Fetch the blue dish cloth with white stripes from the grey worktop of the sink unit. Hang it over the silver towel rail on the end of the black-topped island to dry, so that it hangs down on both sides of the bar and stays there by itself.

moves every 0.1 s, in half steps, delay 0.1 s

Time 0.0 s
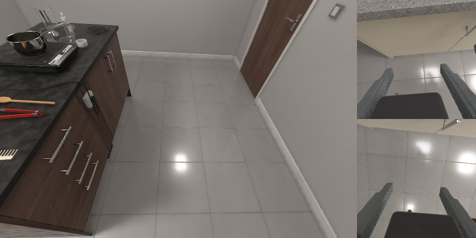C549 R565619056500600500400500498080e535515088 L604618064501588452400500498080e602529144

hold
R509506507497492495500 L504498486
R521514520493478488500 L510494462498498501500
R532516539488458479500 L519488433497498502500
R539512558481444472500 L528484414494496501500
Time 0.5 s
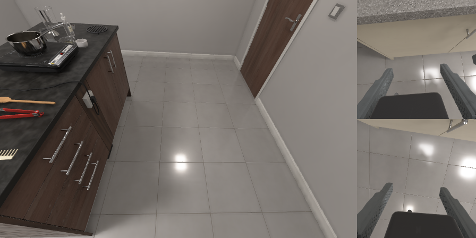C549 R567620058504600498401504490080e534517091 L605618060501587452400500498080e602530142

R538498575476434468500 L536478400494496501500
R531482588473428467500 L543472396494496501500
R522464596471426466500 L552464395494498501500
R512450602471424466500 L557460399492498502500
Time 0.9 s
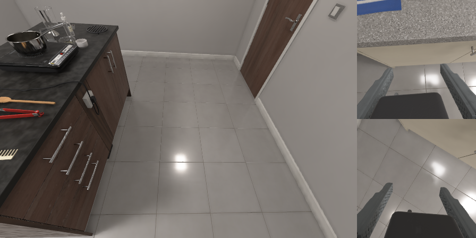C549 R574619072526596489415517449080e520528109 L611614042501586448400498495080e602531129

R502438606470424469500 L560456404491498501500
R496426607468424470500 L563454407491496501500
R489418607468426473500 L566450412492498498500
R481414606466428474500 L571446416492498498500
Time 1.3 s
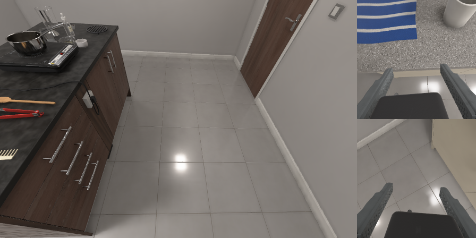C549 R574608091548587489452516414080e499531126 L622606024500583444400497494080e606531115

R481422593470436476500 L574442421492500498500
R480434577473446479500 L577438426490498499500
R488454551482462485500 L579436433489500497500
R494476529 L581434436489500497500
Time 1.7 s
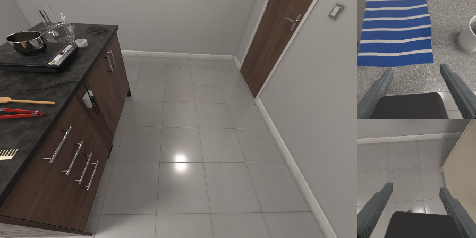C549 R570594106562578495488502401080e481527134 L636595010501579439400497494080e612528102

R499492510498492497500 L582432442491500496500
L581430448491500496500
L572436457491500496500
L561444466491500496500
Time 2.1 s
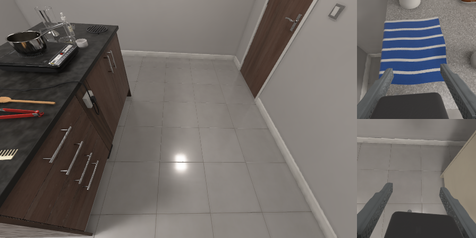C549 R570592108564577496494500400080e477526135 L650583000502575434400499495080e620523093

L542462477
L523480488
hold
hold
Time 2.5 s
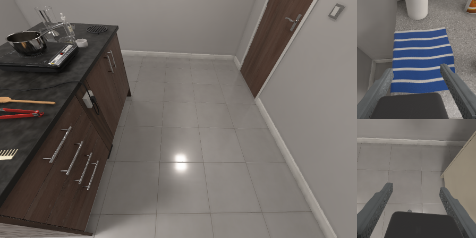C549 R570592108564577497494500400080e477526135 L657577000503573432400500495080e624519089

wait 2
R500506500e499506498 L498508501e500508500
R500516500e499518498 L500518500e500518500
R500530500e499532498 L500532500e500532500
R500542500e499542498 L500542500e500542500
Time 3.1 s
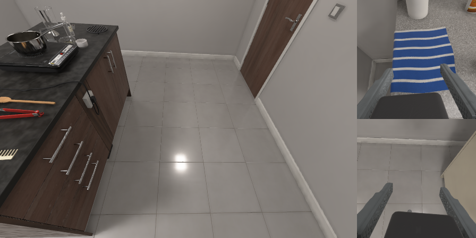C549 R570594109564577497494500400080e477527135 L657578000503573432400500495080e625520089

R500554500e502548499 L500552500e500546500
R500560500e503550498 L500560500e501548497
R500558500e502550499 L500556500e501548497
R500552500e499550498 L500552500e500548500
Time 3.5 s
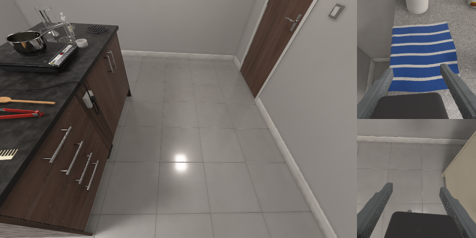C549 R570603109564577497494500400080e478535135 L657587000504573432400500495080e625528089

R500548500e499550498 L500548500e500550500
R500550500e499550498 L500550500e500550500
R500550500e500550500 L500550500e500550500
R500548500e500550500 L500548500e500550500
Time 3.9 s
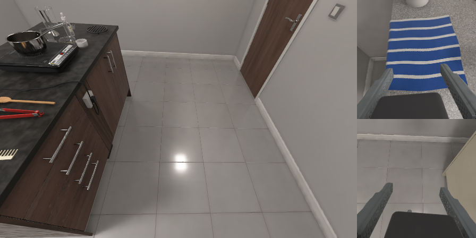C549 R570612109564577497494500400080e478544135 L657596000504573432400500495080e625537089

R500548500e500550500 L500548500e500550500
R500550500e500550500 L500550500e500550500
R500550500e500550500 L500552500e500550500
R500550500e500550500 L500550500e500550500
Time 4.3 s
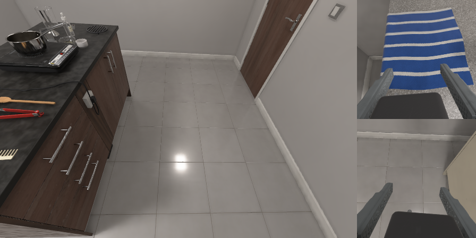C549 R570621109564577497494500400080e478553135 L657605000504573432400500495080e625546089

R500550500e500550500 L500550500e500550500
R500550500e500550500 L500548500e500550500
R500550500e500550500 L500550500e500550500
R500550500e500550500 L500550500e500550500
